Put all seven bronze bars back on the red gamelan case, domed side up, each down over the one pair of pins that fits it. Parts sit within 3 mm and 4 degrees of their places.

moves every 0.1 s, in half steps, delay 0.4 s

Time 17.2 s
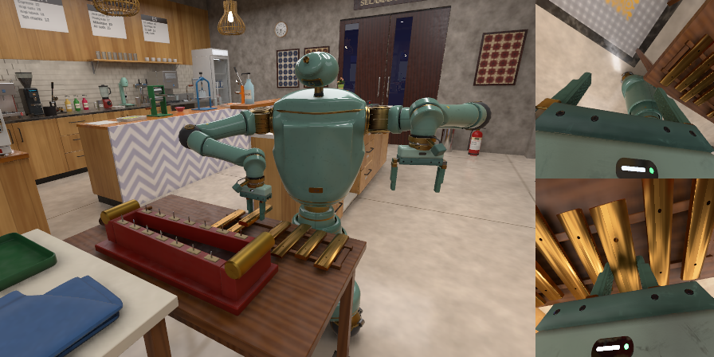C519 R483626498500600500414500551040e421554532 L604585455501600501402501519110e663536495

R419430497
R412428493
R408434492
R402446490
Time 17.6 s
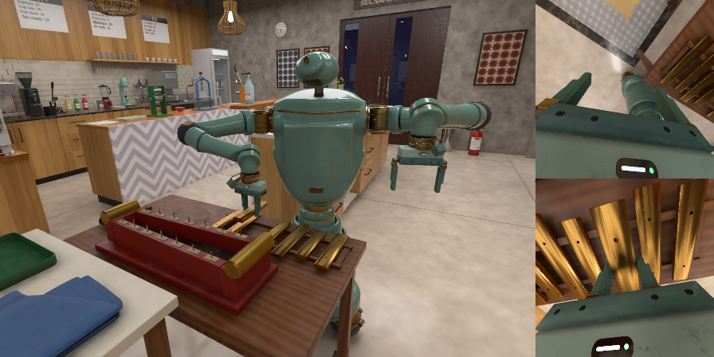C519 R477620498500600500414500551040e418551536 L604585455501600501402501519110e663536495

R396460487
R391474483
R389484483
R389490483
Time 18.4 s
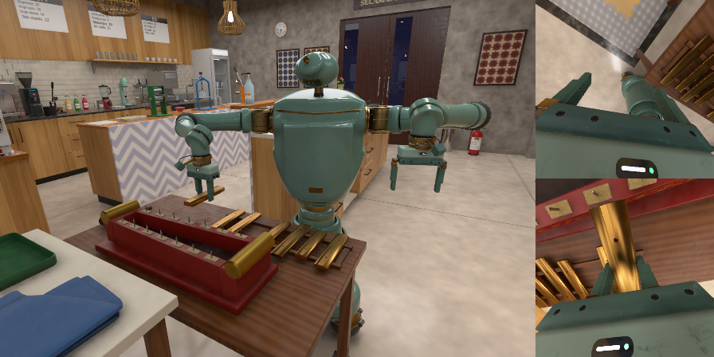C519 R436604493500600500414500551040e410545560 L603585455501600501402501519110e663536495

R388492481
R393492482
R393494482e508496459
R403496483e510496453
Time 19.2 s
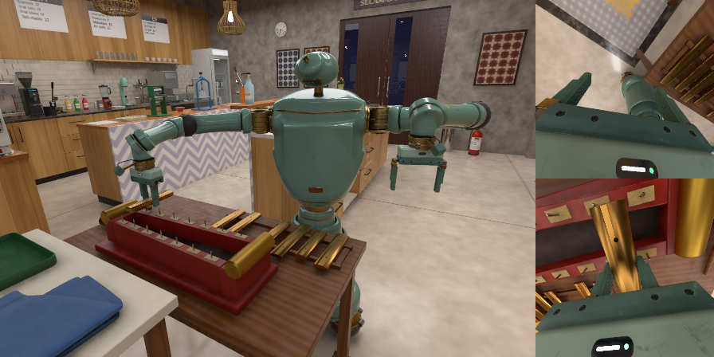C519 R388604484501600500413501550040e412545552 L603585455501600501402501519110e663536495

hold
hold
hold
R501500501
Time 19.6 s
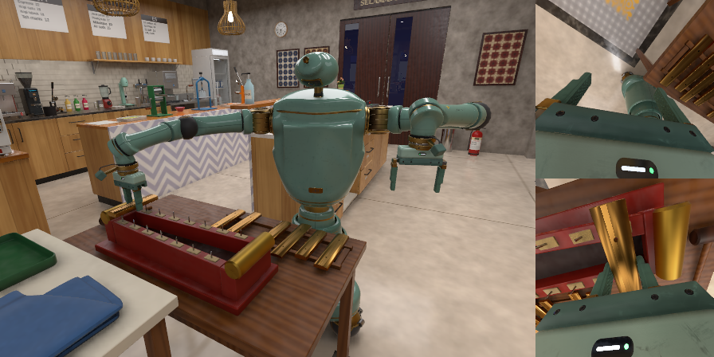C519 R378607482500600500413500550040e414547547 L603585455501600501402501519110e663536495

R500506500
R500512500
R503514500500500500500
R503516503
R501516501
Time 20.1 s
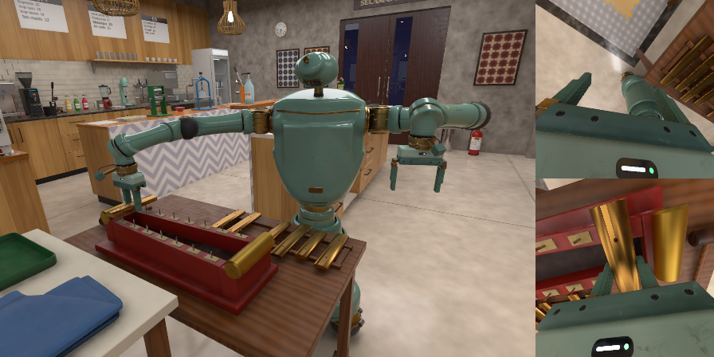C519 R378608482500600500413500550040e414547546 L603585455501600501402501519110e663536495

R501514501
R501508501
R501500501
hold
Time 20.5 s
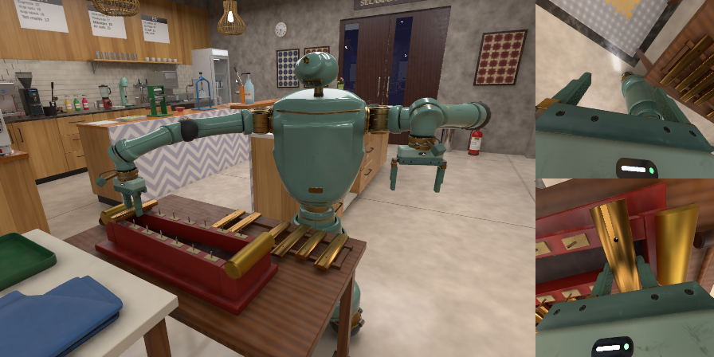C519 R378612482500600500413500550040e414549545 L603585455501600501402501519110e663536495

hold
R501502501500500500514
R501502501500500500507
hold
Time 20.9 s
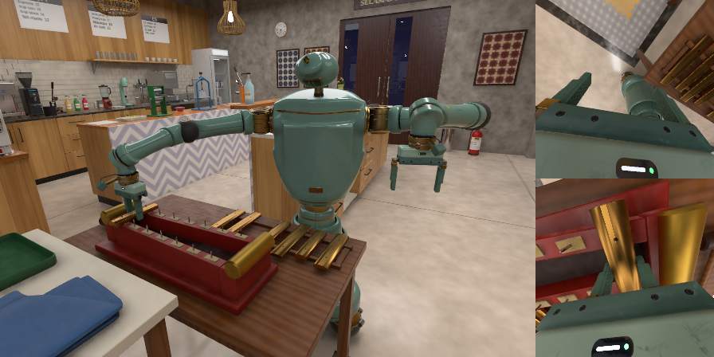C519 R378615482500600500413500550040e414550544 L604585455501600501402501519110e663536495

hold
R500496503
R500476503
R504452501
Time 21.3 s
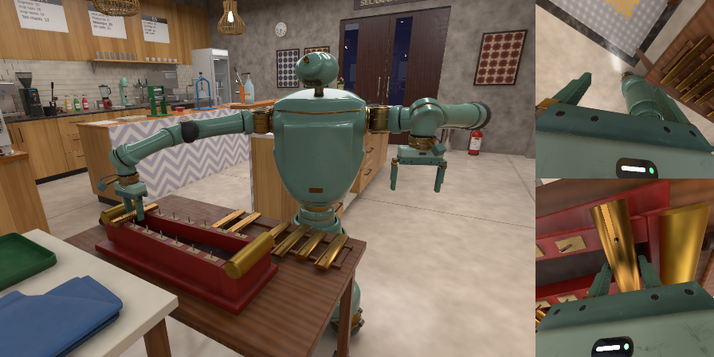C519 R378616482500600500413500550047e414550544 L604585455501600501402501519110e663536495

R524436497
R548438497
R576458496
R602480492
R613494491
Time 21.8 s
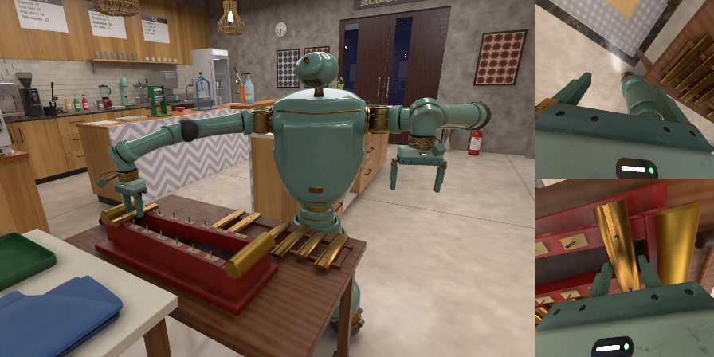C519 R379611482500600500413500550047e414549545 L604585455501600501402501519110e663536495

R617500492e498490509
R619502494
R618502491
R618502491
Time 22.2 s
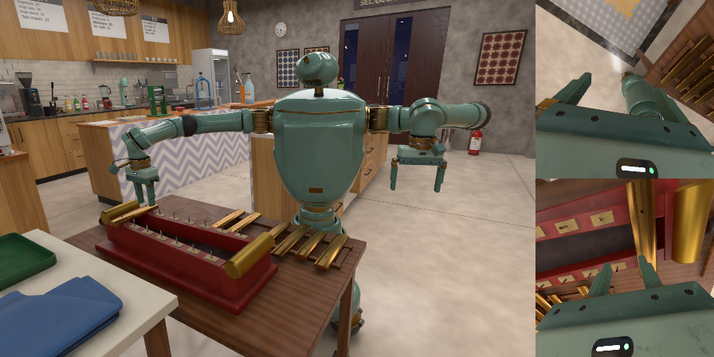C519 R393602481499600499413500550047e412545551 L604585455501600501402501519110e663536495

R618502491501500499511
R617502492
R617502492
R617502492
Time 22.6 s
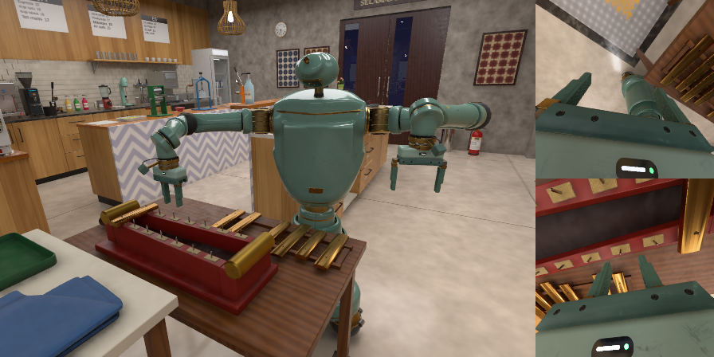C519 R417602479499600500414499550047e412544552 L604585455501600501402501519110e663536495

R617502492500502497500
R616508491
R616516491
R614524492
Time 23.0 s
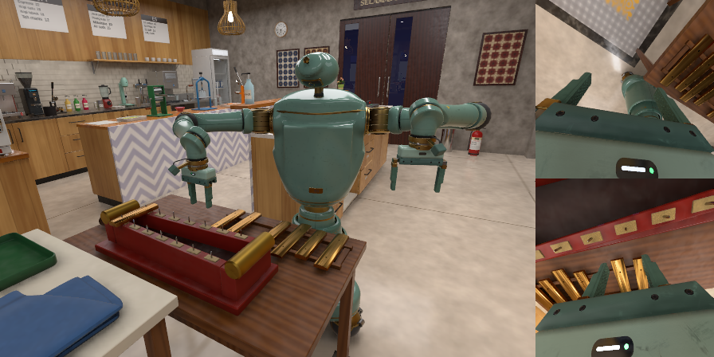C519 R442603477499600500414499550058e414543544 L604585455501600501402501519110e663536495

R611530493
R610536491
R607538491
R606538493
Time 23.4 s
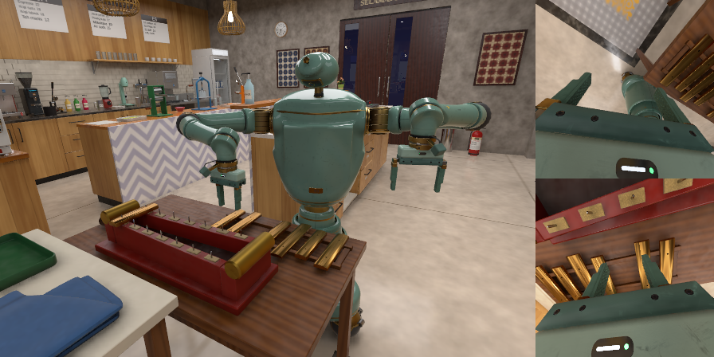C519 R466604475500600500414500551058e420542531 L604585455501600501402501519110e663536495

R607540491
R607542491
R607540491
R607540491497500500500
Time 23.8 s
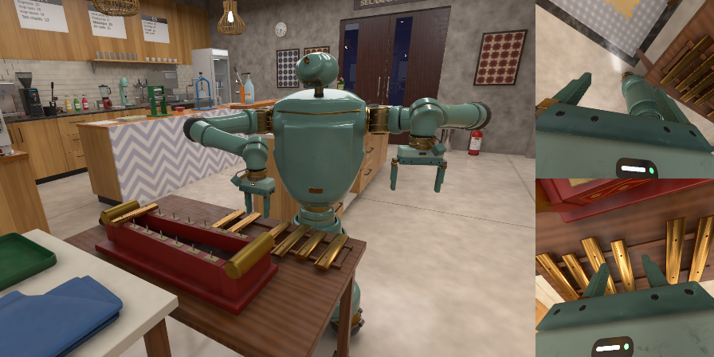C519 R489612473500600501414499551058e432545516 L604585455501600501402501519110e663536495

R603538490
R585532493
R561524495
R534512498
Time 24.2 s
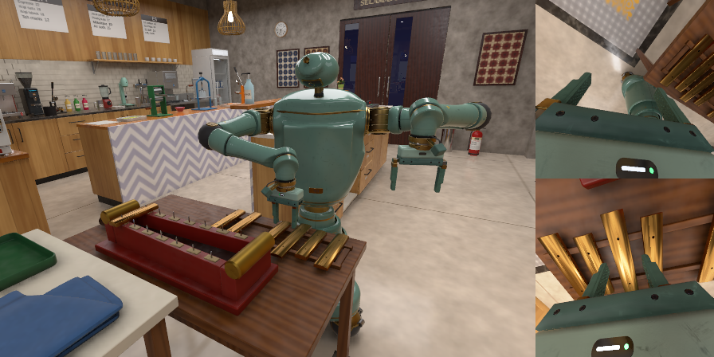C519 R511620472500600501414499551058e448549503 L604585455501600501402501519110e663536495

hold
hold
hold
R500500500
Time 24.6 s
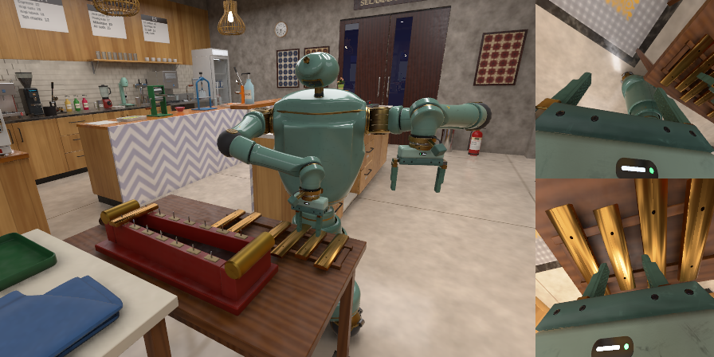C519 R529627470499600500414499551058e465554497 L604585455501600501402501519110e663536495

R500504500
R499526499
R499548499500502500500
R499554499
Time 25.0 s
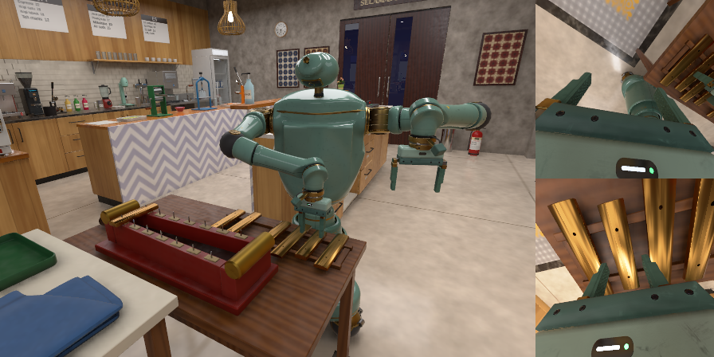C519 R531628470500600500414500551058e466555496 L604585455501600501402501519110e663536495

R500546500
R500532500
R500518500
hold
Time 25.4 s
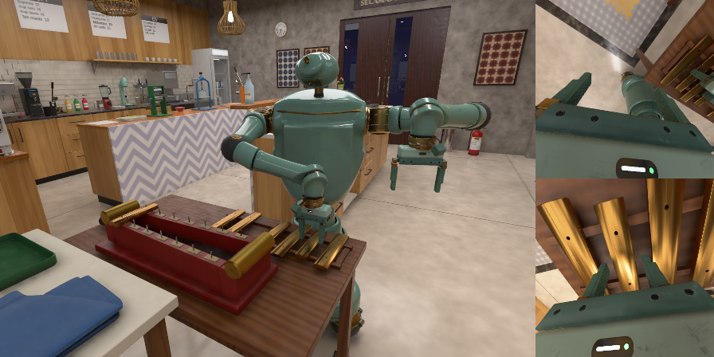C519 R531635470500600500415500552058e466558497 L604585455501600501402501519110e663536495

hold
hold
R500498500500500500460
R500498500500500500460
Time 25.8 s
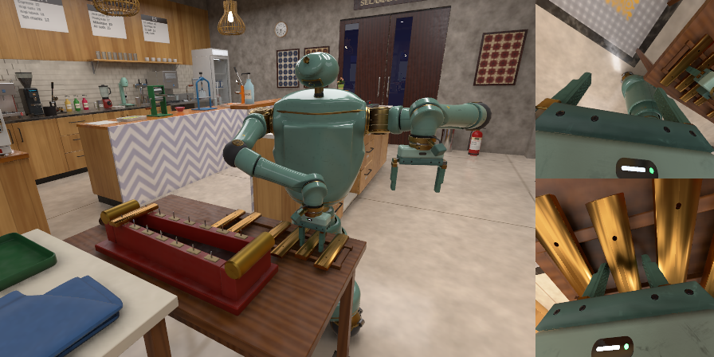C519 R531641469500600500415500552058e468563497 L604585455501600501402501519110e663536495

R500500500500500500460
R499500501500500500490
R499488501500500500490
R500468503500500500490
R503440500
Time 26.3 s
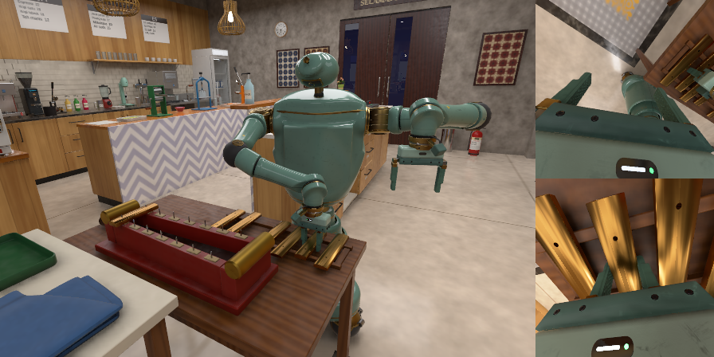C519 R531641469500600500415500552040e468563497 L604585455501600501402501519110e663536495

R501418501
R500422500
R501452501
hold
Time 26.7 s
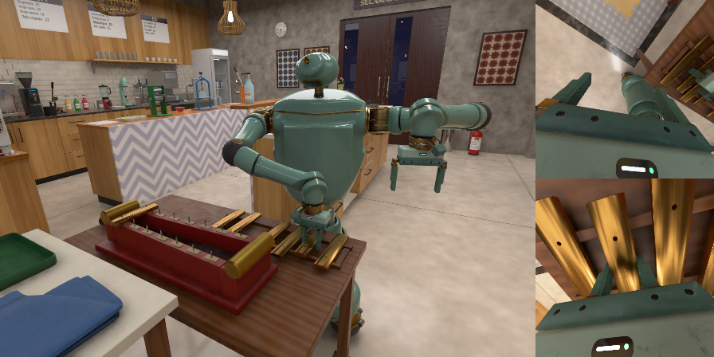C519 R531638470500600500415500552041e467562497 L604585454501600501402501519110e663536495

hold
hold
R479474500
R455452497
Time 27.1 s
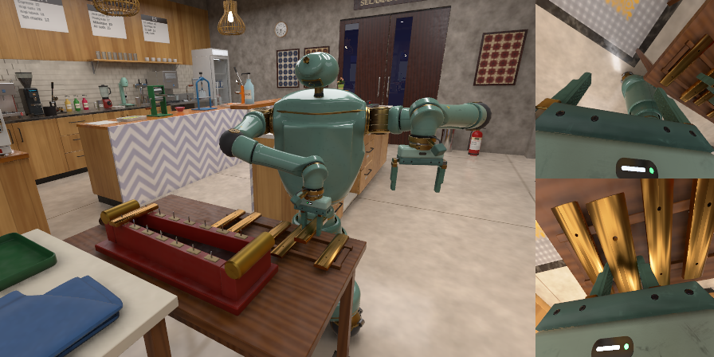C519 R531626470500600500415500552041e465553496 L604585455501600501402501519110e663536495

R432434495
R422428497
R415428496500500500500
R411430498
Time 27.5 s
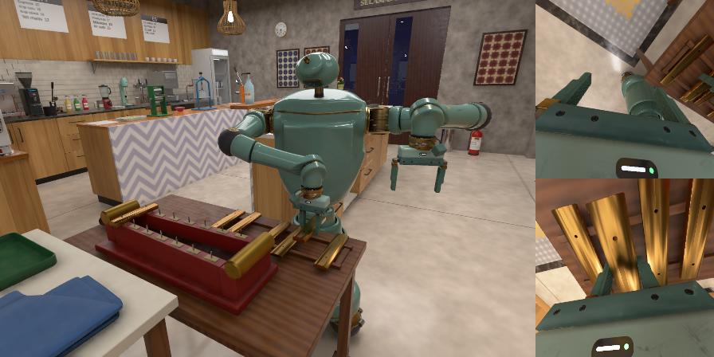C519 R528624469500600500414500552041e464553496 L604585454501600501402501519110e663536495

R404444500
R398456503
R394472504
R393482506
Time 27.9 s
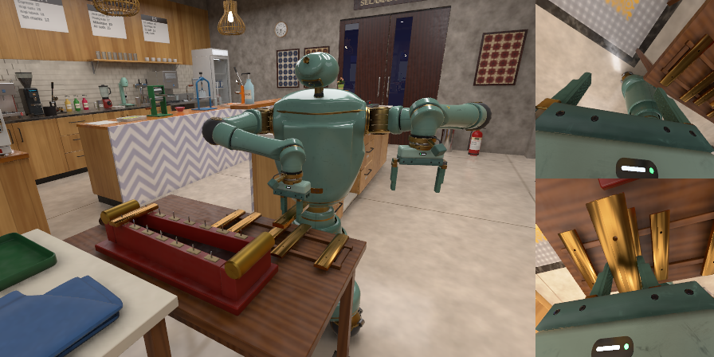C519 R512611468500600500414500552041e451544502 L604585455501600501402500519110e663536495

R390488506
R389490507
R389492507
R390492506500500500500
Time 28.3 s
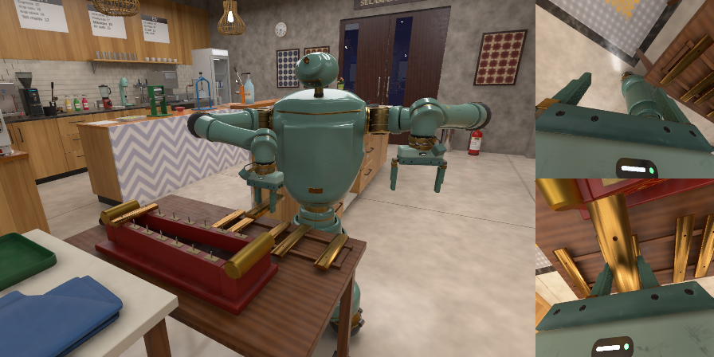C519 R490604469500600500414500552041e436540513 L604585455501600501402501519110e663536495

R390494506
R391494507
R393494509
R393492509
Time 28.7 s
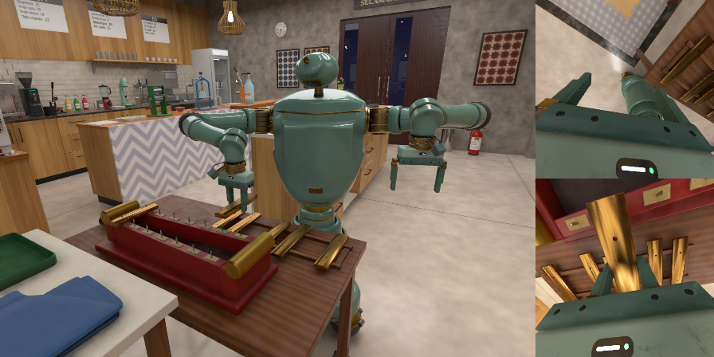C519 R464604470500600500414500551041e422542529 L604585455501600501402501519110e663536495

R391492507
R391492507500498503500
R394492507
R394492507
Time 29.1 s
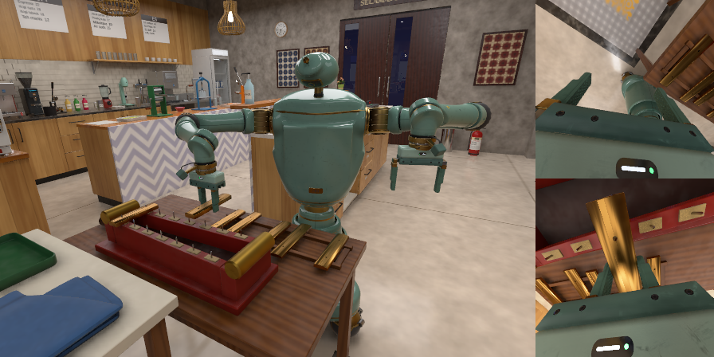C519 R444604471501600500414501551041e417543537 L603585455501600501402501519110e663536495

R391492507
R396494506
R405498507
R421500504
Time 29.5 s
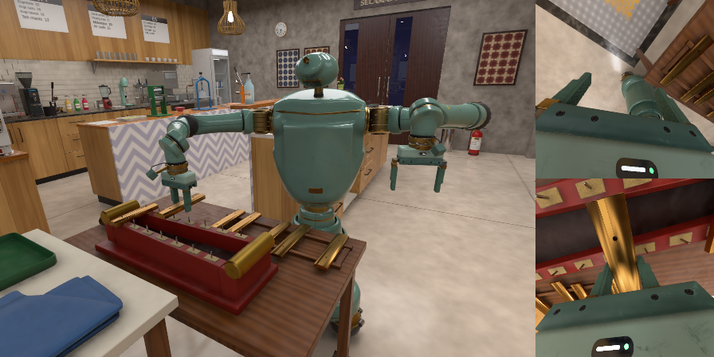C519 R421604472500600500413500550041e414545544 L603585455501600501402501519110e663536495

R442506505
R463510502
R483504501
R497496500500500500500
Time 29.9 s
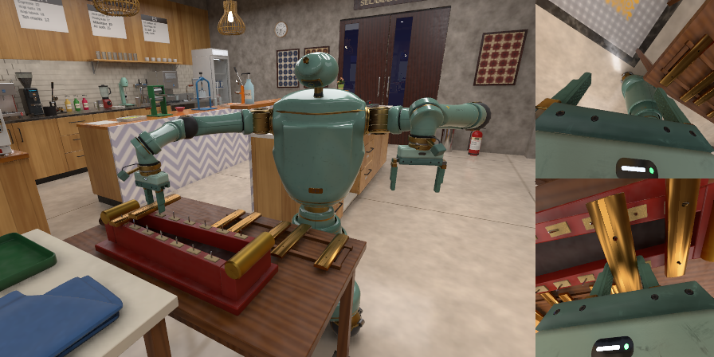C519 R400605473500600500414500550041e414546545 L603585455501600501402501519110e663536495

hold
hold
hold
hold
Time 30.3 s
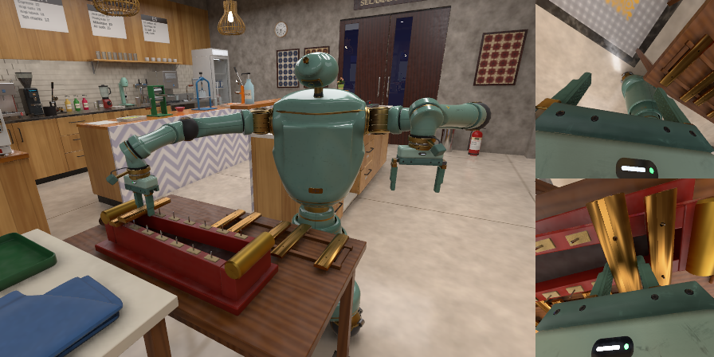C519 R392607473500600500414500550041e415548543 L603585455501600501402501519110e663536495

hold
R504490501
hold
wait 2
R499500501
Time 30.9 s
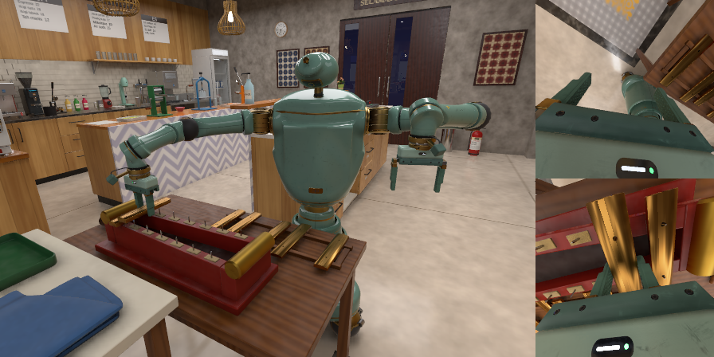C519 R393607473500600500414500550041e415548542 L603585455501600501402501519110e663536495

R499506501
R500512503
R501514501
R501518501
R501518501
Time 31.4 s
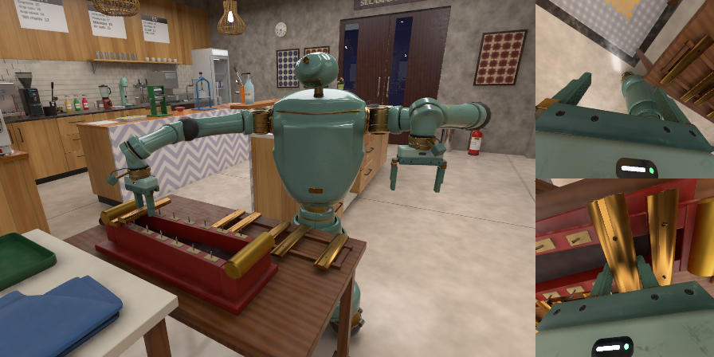C519 R393608473500600500414500550041e415548542 L603585455501600501402501519110e663536495

R500514503
R500508503
hold
hold
